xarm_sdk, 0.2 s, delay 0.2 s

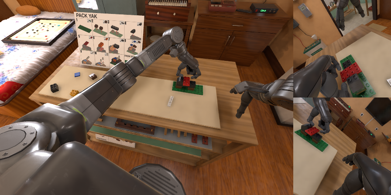R 501 -139 111, 0 0 -100, 97 24 0, 96, tips 15 -12 123, 21 106 124, 4 106 125, -13 107 122, -28 104 102. L 603 82 58, -14 -3 -99, -23 97 0, 23, tips 16 -20 107, 16 -74 108, 6 -43 74, -10 -40 66, -22 -39 60. Base. Head 28 50. Camera 98 35 533, 51 30 -81, 47 -88 -4
right.set_servo_cartesian([501.2, -138.9, 110.7, 179.9, 0.0, 104.0])
right.set_gripper_position(850)
right.move_thumb(15.0, -12.0, 123.1)
right.move_index(21.1, 105.7, 124.2)
right.move_middle(4.0, 106.2, 125.3)
right.move_ring(-12.5, 106.7, 121.6)
right.move_little(-28.1, 104.4, 102.2)
left.set_servo_cartesian([603.0, 82.3, 58.3, 179.9, -8.2, -166.4])
left.set_gripper_position(204)
left.move_thumb(16.4, -20.4, 106.7)
left.move_index(16.4, -73.7, 107.9)
left.move_middle(6.2, -43.4, 74.0)
left.move_ring(-10.0, -39.9, 65.7)
left.move_little(-21.7, -38.9, 59.8)
base.move(0.0, 0.0, 0.0)
head.move(27.9, 49.9)

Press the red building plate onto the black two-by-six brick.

right.set_servo_cartesian([501.2, -138.8, 110.8, 179.9, 0.1, 104.0])
right.move_thumb(14.9, -11.9, 123.1)
left.set_servo_cartesian([598.8, 81.7, 85.1, 179.1, -7.4, -153.5])
left.set_gripper_position(135)
left.move_thumb(17.4, -25.5, 106.7)
left.move_index(17.6, -67.1, 108.0)
left.move_middle(6.2, -43.6, 73.8)
left.move_ring(-10.0, -39.9, 65.6)
left.move_little(-21.5, -38.9, 59.8)
base.move(0.1, 0.0, 0.0)
